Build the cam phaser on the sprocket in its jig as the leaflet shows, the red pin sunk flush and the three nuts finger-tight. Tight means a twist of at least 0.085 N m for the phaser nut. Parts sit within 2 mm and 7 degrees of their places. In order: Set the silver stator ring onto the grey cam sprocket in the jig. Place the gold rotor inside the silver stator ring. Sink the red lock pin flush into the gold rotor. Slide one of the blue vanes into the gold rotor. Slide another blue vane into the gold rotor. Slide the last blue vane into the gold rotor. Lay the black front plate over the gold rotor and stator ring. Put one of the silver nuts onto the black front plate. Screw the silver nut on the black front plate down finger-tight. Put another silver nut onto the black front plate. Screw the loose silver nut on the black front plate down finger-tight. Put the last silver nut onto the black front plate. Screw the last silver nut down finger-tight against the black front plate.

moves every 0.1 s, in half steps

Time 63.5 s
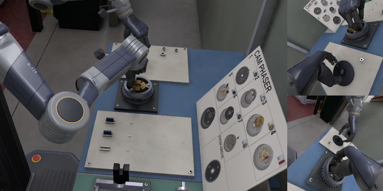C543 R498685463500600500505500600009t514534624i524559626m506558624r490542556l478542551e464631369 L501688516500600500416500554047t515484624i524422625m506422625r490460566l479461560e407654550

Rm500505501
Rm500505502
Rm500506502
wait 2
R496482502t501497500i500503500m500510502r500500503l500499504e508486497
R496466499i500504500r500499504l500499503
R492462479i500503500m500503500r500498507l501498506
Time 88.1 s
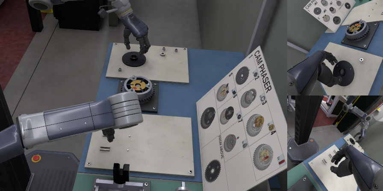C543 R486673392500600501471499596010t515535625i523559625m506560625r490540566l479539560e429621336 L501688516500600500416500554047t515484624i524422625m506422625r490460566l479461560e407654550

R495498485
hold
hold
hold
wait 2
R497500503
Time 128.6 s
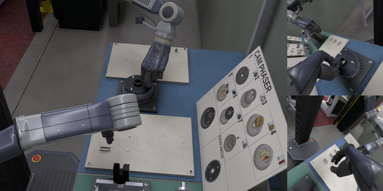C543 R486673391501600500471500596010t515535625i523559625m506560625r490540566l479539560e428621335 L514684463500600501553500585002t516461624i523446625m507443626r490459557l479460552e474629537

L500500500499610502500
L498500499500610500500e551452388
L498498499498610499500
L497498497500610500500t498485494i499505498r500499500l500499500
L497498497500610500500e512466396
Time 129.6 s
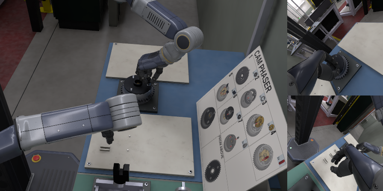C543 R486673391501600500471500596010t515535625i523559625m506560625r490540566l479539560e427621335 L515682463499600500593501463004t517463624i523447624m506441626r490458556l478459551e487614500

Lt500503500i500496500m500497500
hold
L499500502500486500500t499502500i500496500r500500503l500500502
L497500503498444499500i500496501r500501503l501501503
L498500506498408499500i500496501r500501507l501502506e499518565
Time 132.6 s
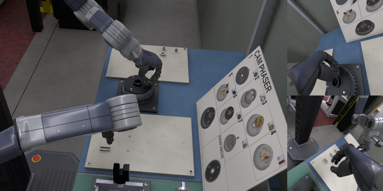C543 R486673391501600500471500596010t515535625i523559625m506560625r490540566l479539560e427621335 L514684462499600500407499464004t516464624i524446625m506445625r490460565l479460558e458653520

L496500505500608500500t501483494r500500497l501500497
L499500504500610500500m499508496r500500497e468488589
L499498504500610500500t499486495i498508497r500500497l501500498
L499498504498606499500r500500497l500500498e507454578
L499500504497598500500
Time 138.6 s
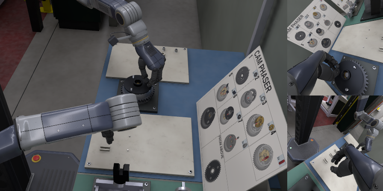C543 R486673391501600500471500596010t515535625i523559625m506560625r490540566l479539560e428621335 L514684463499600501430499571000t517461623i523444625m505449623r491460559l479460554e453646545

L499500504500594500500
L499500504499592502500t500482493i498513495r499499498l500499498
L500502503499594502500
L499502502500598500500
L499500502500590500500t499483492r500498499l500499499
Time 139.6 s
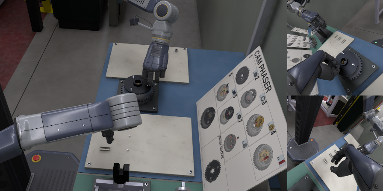C543 R486673392501600500471500596010t515535625i523559625m506560625r490540566l479539560e427621335 L515684464500600500527500596000t519457622i524448624m505454622r490457556l478458551e470631541

Lt499485494i497508497m500504498
Lt498493497i498503499m500497501r500501502l500501501
Lt497504500i499496500m501490503r500502507l501502506
Lt496510502i500492501m501485504r500502506l501502505
Lt496511502i500491500m501484504
Li500492501m502482505r500500502l500500502
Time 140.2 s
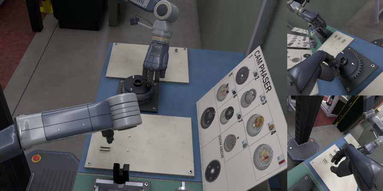C543 R486673392501600500471500596010t515535625i523559625m506560625r490540566l479539560e427621335 L515684464500600500527500596003t515464624i525443625m505450621r490459562l479461556e470631542

Li499493501m502482506r500500502l500500502
Lt500501500m502481506r500500502
L492496493t500505500i498494500m502476506r500500502l500500502
L494478500502498501500i500496500m501487502r500500502
L499462513500490500500i500498499m500499499
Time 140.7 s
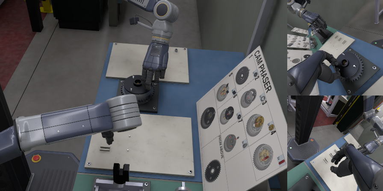C543 R486673391501600500471500596010t515535625i523559625m506560625r490540566l479539560e427621335 L514682463500600500526500596028t514471624i523432626m508425627r490459565l478461559e471630541

L508464536500476500500m499507499
L514474560500462500500i500501500m499508499r500500501
L519488581500448500500e447504560
L522500594500438500500m500502499e436508561
L522504596500434500500e431514554
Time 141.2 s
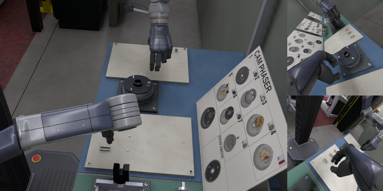C543 R486673391501600500471500596010t515535625i523559625m506560625r490540566l479539560e427621335 L519677481500600500486500599025t514473624i523433626m507433626r490460566l478461559e459631555

L522506594500430500500e432514544
L521504588500430500500e437512535
L521504585500430500500e444512525
L521504585500430500500e449512519
L521502588501430498500
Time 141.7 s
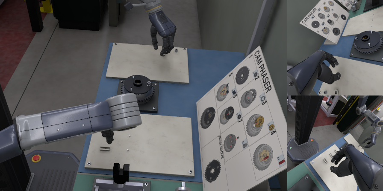C543 R486673391501600500471500596010t515535625i523559625m506560625r490540566l479539560e427621335 L525678506500600499427500568025t514473624i523433626m507433625r490460566l478461559e441635564

L522504591503430500500
L522504591502432501500
L521506588500440500500
L519512578500450500500e489508498
L512526556500460500500
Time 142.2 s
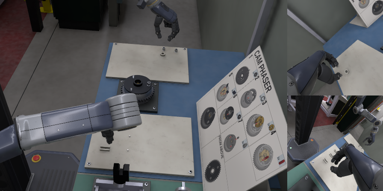C543 R486673391501600500471500596010t515535625i523559625m506560625r490540566l479539560e428621335 L531680530500600499401500514025t514473624i523433626m507433625r490460566l478461559e433638564

L505536534503472500500
L501538514503486500500
L500532503
L498516499
hold
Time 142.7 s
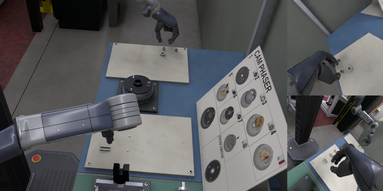C543 R486673391501600500471500596010t515535625i523559625m506560625r490540566l479539560e428621335 L532689535500600500400500501025t514473624i523433626m507433625r490460566l478461559e432642561

hold
hold
hold
L498498499
hold
L498498499
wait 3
Le499510492
Le497528473
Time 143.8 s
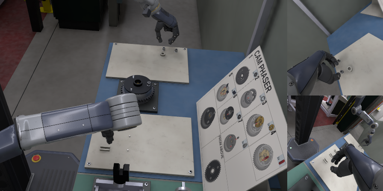C543 R486673392501600500471500596010t515535625i523559625m506560625r490540566l479539560e428621335 L532688534500600500400500501025t514473624i523433626m507433625r490460566l478461559e432643560

Le496536462
Le496536459
Le499530465
hold
hold
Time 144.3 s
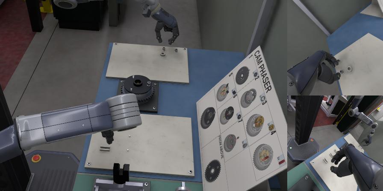C543 R486673391501600500471500596010t515535625i523559625m506560625r490540566l479539560e428621335 L532688534500600500400500501025t514473624i523433626m507433625r490460566l478461559e431651552

L497500500500498500500
L496506502498486499500
L493514502498474499500
L494520500500474500500
L496524499500480500500
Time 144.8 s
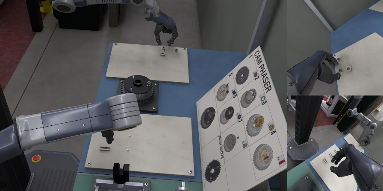C543 R486673391501600500471500596010t515535625i523559625m506560625r490540566l479539560e428621335 L531691534500600499401500486025t514473624i523433626m507433625r490460566l478461559e430654548

L497524500500488500500
L499522502
L497518500
L497512500
L499506502
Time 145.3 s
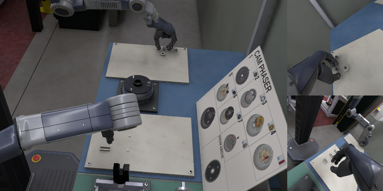C543 R486673391501600500471500596010t515535625i523559625m506560625r490540566l479539560e428621335 L531697534500600499402500481025t514473624i523433626m507433625r490460566l478461559e429656545

hold
hold
Lt501496500i500505500m500504500
Lt501495500i500506500m500505500
Lt501495500i500506500
Lt500495500i500506500m500505500
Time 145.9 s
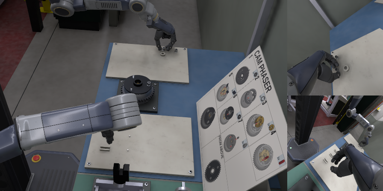C543 R486673391501600500471500596010t515535625i523559625m506560625r490540566l479539560e428621335 L531697534500600499402500481016t515469624i523439626m507438625r490460566l478461559e429656545

Lt500496500i500506500m500505500
Lt500495500i500506500m500505500
Lt500495500i500506500m500505500
Lt500499500i500506499m500505500
Lt500497499i500503499m499501499
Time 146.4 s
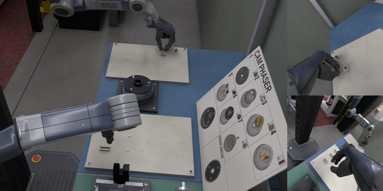C543 R486673391501600500471500596010t515535625i523559625m506560625r490540566l479539560e428621335 L531697534500600500402500481005t515465625i524446626m507444626r490460566l478461559e429656545

Lt501492497i499503498m499502498r500500497l501500498
Lt501490497i499501499
Li499503499m500504499r500500497l501500497
Li499504499r500500497
Lt500494498i499505498r500500497l500500498
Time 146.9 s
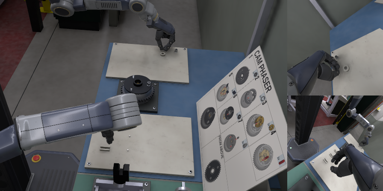C543 R486673391501600500471500596010t515535625i523559625m506560625r490540566l479539560e428621335 L531697534500600500402500481003t515462624i524446626m506444626r490460563l479461556e429656545

Lr500500497l500500498
L497498500
L497488500t501493498i499504499m500504498r500499497l500499498
L497474500
L497462500
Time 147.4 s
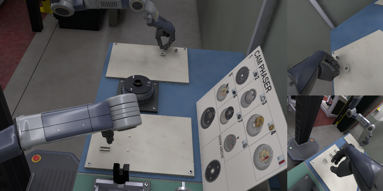C543 R486673391501600500471500596010t515535625i523559625m506560625r490540566l479539560e428621335 L531695534500600500402500481002t515463624i524447626m506444625r490459558l479460553e429656546

L497454497
L492450488500496500500r499499499l500499499
L486444477500494500500e513490509
L478444462500494500500e513492506
L471450448500492500500
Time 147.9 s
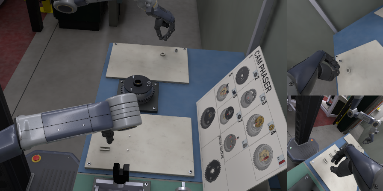C543 R486673391501600500471500596010t515535625i523559625m506560625r490540566l479539560e428621335 L529681529501600500403500478002t515463624i524447626m506444625r490458557l478459552e432654548

L463468430500490500500
L456488419499490502500
L453498414499488502500e506516468
L455500412500488500500e511512470
L456500416500490500500
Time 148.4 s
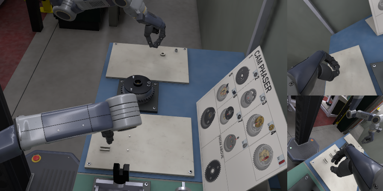C543 R486673391501600500471500596010t515535625i523559625m506560625r490540566l479539560e428621335 L518676507501600499406501467002t515463624i524447626m506444625r490458557l478459552e433658540

L458502423500490500500
L461502429500490500500
L463502433499492502500
L465500440499494502500e527498478
L470500447500494500500
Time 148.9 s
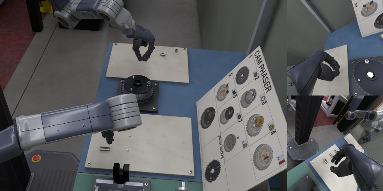C543 R486673391501600500471500596010t515535625i523559625m506560625r490540566l479539560e428621335 L508677487501600499409500459002t515463624i524447626m506444625r490458557l478459552e438660531

L474500451500494500500
L476500455
L476500460500496500500
L479502466
L484508473
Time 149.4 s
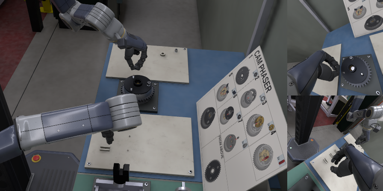C543 R486673391501600500471500596010t515535625i523559625m506560625r490540566l479539560e428621335 L502677474501600499411501455002t515463624i524447626m506444625r490458557l478459552e443660525

L487512481
L491514492
L496514499
L499508502
hold
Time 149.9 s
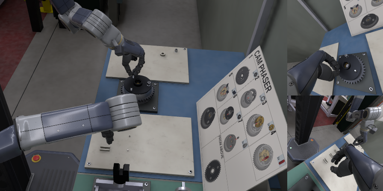C543 R486673391501600500471500596010t515535625i523559625m506560625r490540566l479539560e428621335 L500681471501600499411501455002t515463624i524447626m506444625r490458557l478459552e442661523

hold
hold
hold
L497500503
L498500506
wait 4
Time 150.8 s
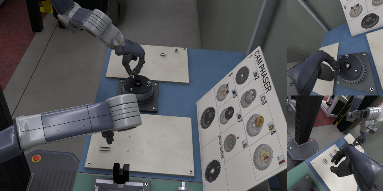C543 R486673391501600500471500596010t515535625i523559625m506560625r490540566l479539560e428621335 L500681472501600499410500455002t515463624i524447626m506444625r490458557l478459552e442661524

L500500500
hold
L499502502e509496502
L497504503
L497504503
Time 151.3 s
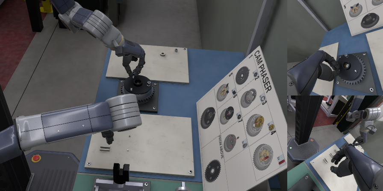C543 R486673391501600500471500596010t515535625i523559625m506560625r490540566l479539560e428621335 L501681471501600499411500455002t515463624i524447626m506444625r490458557l478459552e442661524

L499508502
L499510502
hold
hold
hold
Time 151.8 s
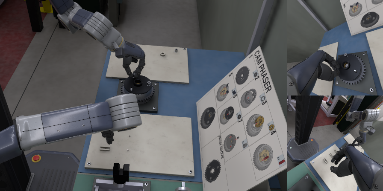C543 R486673391501600500471500596010t515535625i523559625m506560625r490540566l479539560e428621335 L501683471501600499411501455003t515463624i524447626m506444625r490458557l478459552e441661524

L497502503500538500500t501488497i498506498m500507497
L497502503502576501500t501483494i498509496m499509495e425514530
L497500503500592500500r500499499
L497500503498598499500m499509495l500500499e466486566
L497500503498600499500i497507497m500510495
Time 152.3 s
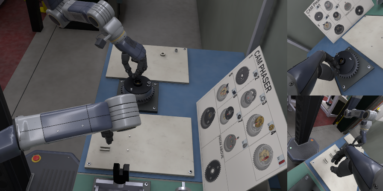C543 R485673391501600500471500596010t515535625i523559625m506560625r490540566l479539560e428621335 L500683471500600499404500529001t515462624i524449625m505444625r490457557l478459552e429661534

L499500504500602500500
L499502504500604500500
L497502503500604500500
L499500504500604500500
L500500503500604500500
